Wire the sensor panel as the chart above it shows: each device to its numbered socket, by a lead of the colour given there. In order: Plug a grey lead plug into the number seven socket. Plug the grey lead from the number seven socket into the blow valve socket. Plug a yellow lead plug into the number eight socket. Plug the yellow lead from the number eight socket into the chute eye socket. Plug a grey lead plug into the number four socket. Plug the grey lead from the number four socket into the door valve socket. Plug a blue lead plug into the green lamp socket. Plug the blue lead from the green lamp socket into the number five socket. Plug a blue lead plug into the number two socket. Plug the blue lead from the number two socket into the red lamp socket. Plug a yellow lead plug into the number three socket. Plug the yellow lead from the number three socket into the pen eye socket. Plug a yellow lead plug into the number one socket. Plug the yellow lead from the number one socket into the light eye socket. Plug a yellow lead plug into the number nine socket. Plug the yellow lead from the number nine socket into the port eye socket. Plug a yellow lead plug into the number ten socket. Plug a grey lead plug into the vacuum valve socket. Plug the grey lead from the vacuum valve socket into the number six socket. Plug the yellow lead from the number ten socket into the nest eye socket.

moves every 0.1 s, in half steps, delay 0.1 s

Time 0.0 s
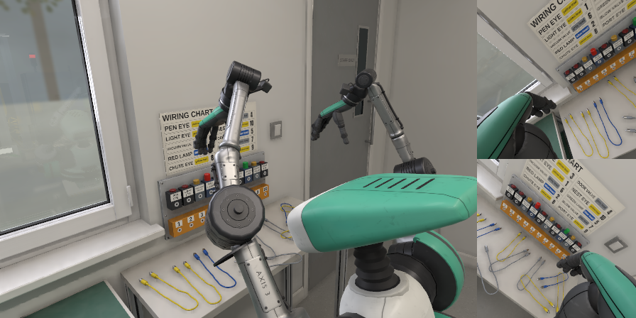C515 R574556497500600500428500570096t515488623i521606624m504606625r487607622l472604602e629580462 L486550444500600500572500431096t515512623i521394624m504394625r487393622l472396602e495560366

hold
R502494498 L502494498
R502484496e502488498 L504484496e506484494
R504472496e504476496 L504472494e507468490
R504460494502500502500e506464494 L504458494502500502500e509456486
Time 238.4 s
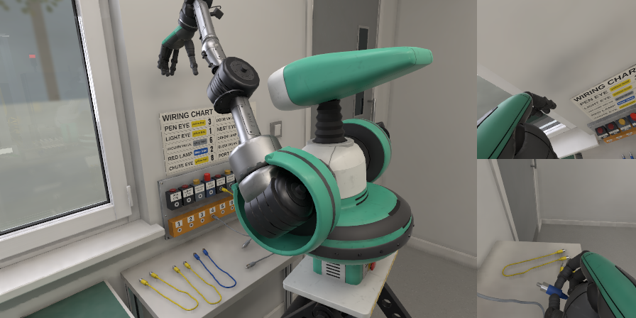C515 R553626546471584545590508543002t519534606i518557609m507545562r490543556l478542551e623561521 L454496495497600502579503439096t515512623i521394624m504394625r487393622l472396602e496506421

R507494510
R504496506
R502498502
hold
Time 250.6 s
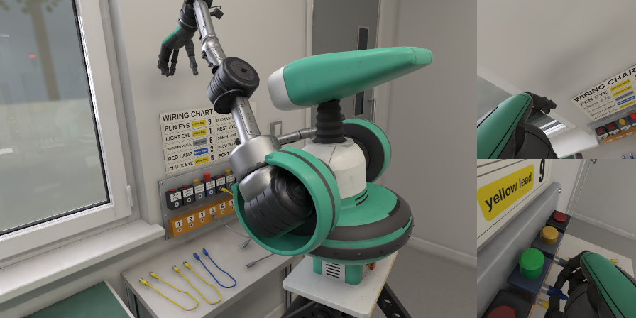C515 R510619573465592518573515566004t519532607i518557609m507545562r490543556l478542551e589553533 L454496495497600502579503439096t515512623i521394624m504394625r487393622l472396602e496506421

Rt499494500i499509499m500499503r500498502l500499502
Rt499495499i499507499m500498507r500499504l500499503
Rt499498500m500498507r500498507l501498506
Rt500502500m499499507l500499504
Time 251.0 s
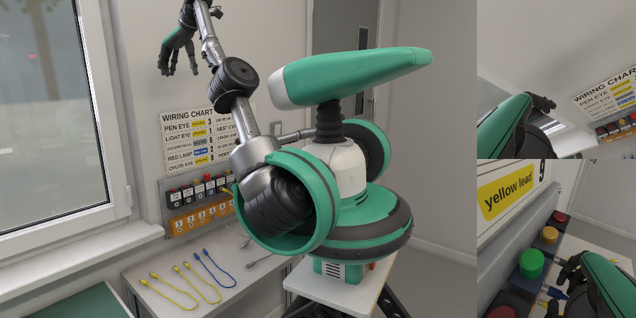C515 R509619573465592518573515566013t518527606i518565608m507544567r490542558l478541553e589554533 L454496495497600502579503439096t515512623i521394624m504394625r487393622l472396602e496506421

Rm499500505r500500504
Rt500502500r500500502l500500502
Rm500500502r500500502
hold
Rr500500501l500500501
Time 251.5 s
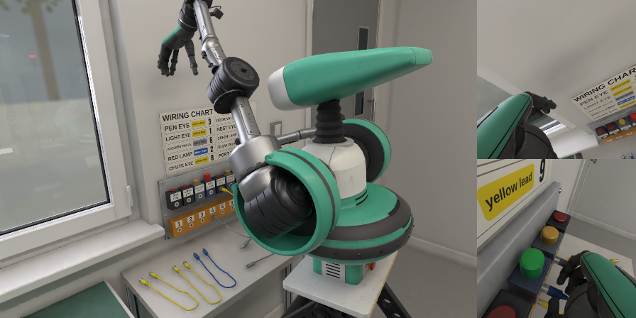C515 R509619573465592518573515566010t518529607i517565608m506543573r490541564l478540558e589553534 L454496495497600502579503439096t515512623i521394624m504394625r487393622l472396602e496506421

R502498500t500499500r500499501l500500501
R506492498m500501501
R508486496r500499501l501499501
R506478494
R506474492
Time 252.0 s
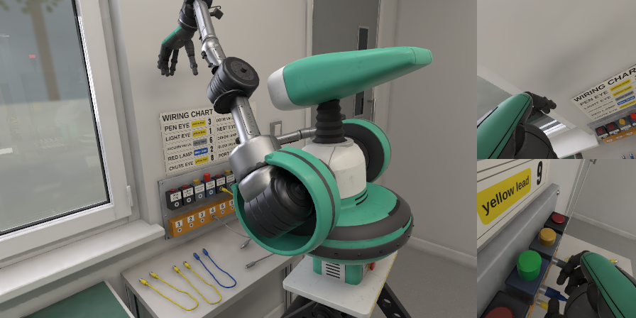C515 R510618573465592518573515566011t518528607i517566608m506543574r490540566l478540559e590553533 L454496495497600502579503439096t515512623i521394624m504394625r487393622l472396602e496506421

R509472488
R513476487500504500500
R519482485502510502500
R529488482502516504500
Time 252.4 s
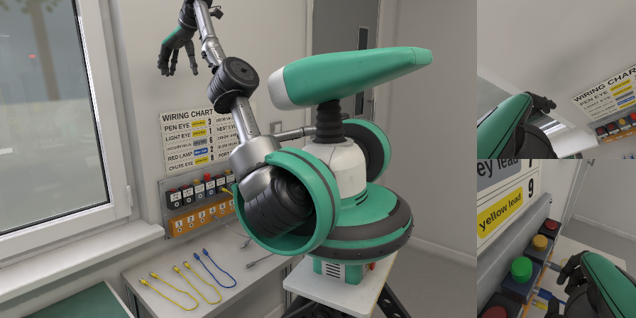C515 R512612571465592518574515566011t518528607i517566608m506544574r490540566l479539559e593552533 L454496495497600502579503439096t515512623i521394624m504394625r487393622l472396602e496506421

R537488478502520506500
R543490478502522506500
R549490477504522506500
R551492479504522506500
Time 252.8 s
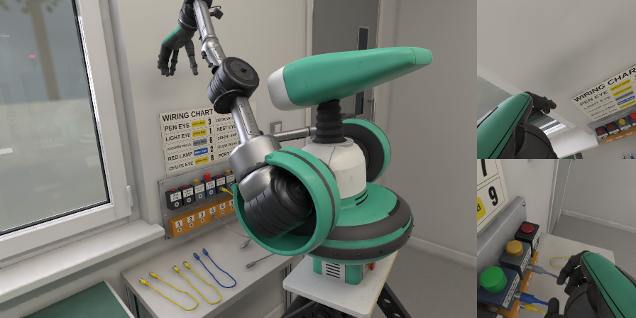C515 R520610567465590525582517555011t518528607i517566608m506544574r490540566l479539559e599553532 L454496495497600502579503439096t515512623i521394624m504394625r487393622l472396602e496506421

R549496481502522506500
R545498483502522504500
R543498482502524504500
R539498484502524504500
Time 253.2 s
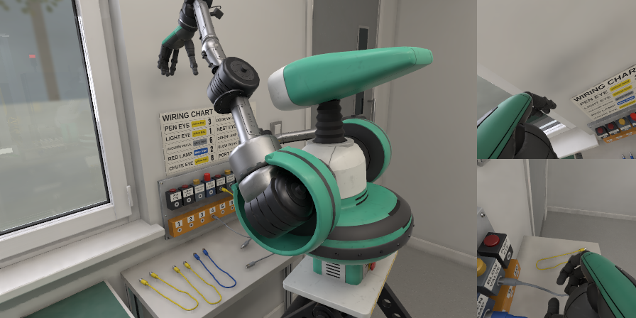C515 R531609563465588533589520541011t518528607i517566608m506544574r490540566l479539559e607555530 L454496495497600502579503439096t515512623i521394624m504394625r487393622l472396602e496506421

R533500484502524504500
R529502486500524502500
R529504486500526502500
R529506486500526502500
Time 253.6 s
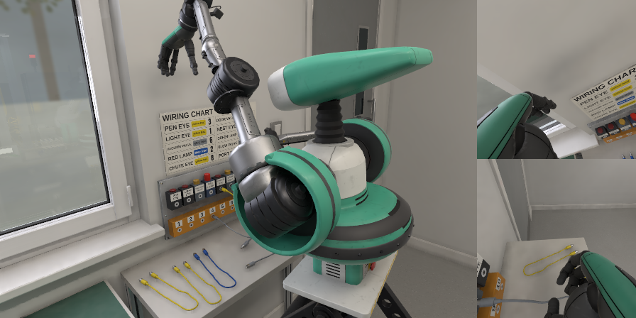C515 R538608560469586540594522525011t518528607i517566608m506544574r490540566l479539559e611556528 L454496495497600502579503439096t515512623i521394624m504394625r487393622l472396602e496506421

R529506486500526502500
R529508486500526502500
R529510486502524502500
R529512484502524502500
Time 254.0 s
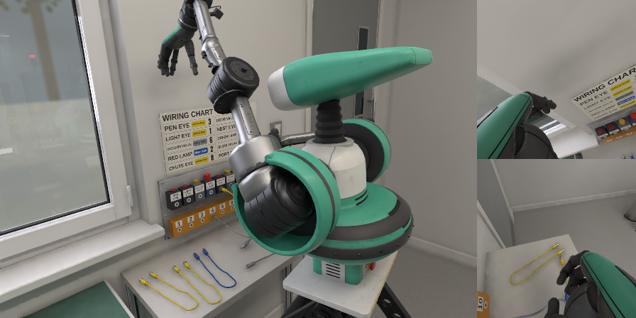C515 R545610557476586546597524506011t518528607i517566608m506544574r490540566l479539559e613557527 L454496495497600502579503439096t515512623i521394624m504394625r487393622l472396602e496506421

R527512483500526500500
R527514485500526502500
R525516487500526502500
R525518489500526502500
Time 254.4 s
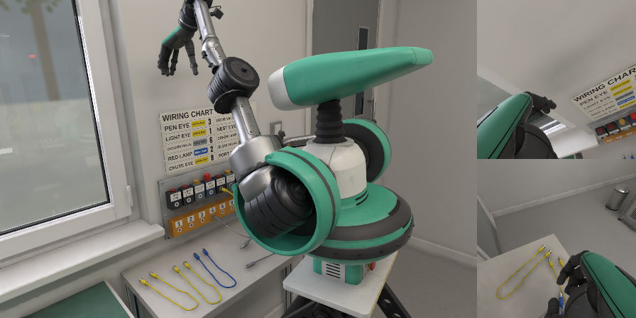C515 R551613554484585550596525488011t518528607i517566608m506544574r490540566l479539559e615558526 L454496495497600502579503439096t515512623i521394624m504394625r487393622l472396602e496506421

R523520491500524502500
R521520491502524502500
R521520491502526502500
R519522491500526502500
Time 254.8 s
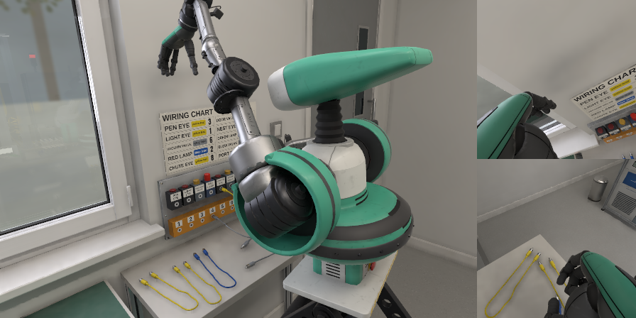C515 R556617552492584553592527471011t518528607i517566608m506544574r490540566l479539559e616558526 L454496495497600502579503439096t515512623i521394624m504394625r487393622l472396602e496506421

R516520493500524502500
R514520493500524502500
R514522493500526502500
R513522491500526504500
